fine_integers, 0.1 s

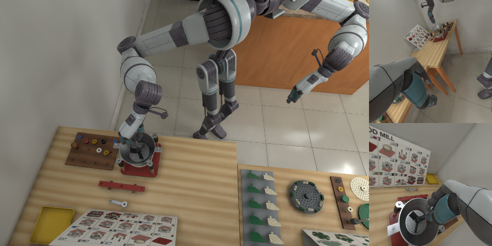R 113 -736 233, 0 0 -100, 1 -100 0, 5, tips 22 46 154, 33 71 155, 9 71 155. L 414 23 225, -2 -2 -100, 2 100 -2, 23, tips 21 -28 153, 22 -88 154, 9 -54 93. Base. Camera 552 -855 1113, -36 34 -87, 64 77 3
11260,-73586,23278,31399,99,72,452,2157,4569,15373,3338,7063,15514,897,7058,15468,41409,2340,22545,-321,-31175,282,2311,2146,-2786,15302,2215,-8846,15424,860,-5428,9291,0,0,0

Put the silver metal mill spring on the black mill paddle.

11260,-73586,22678,31397,96,76,0,2175,5386,15151,3254,6647,15387,873,6618,15289,41410,2339,22548,-319,-31176,280,2325,2126,-2759,15305,2182,-8853,15418,853,-5422,9262,1,-3,1
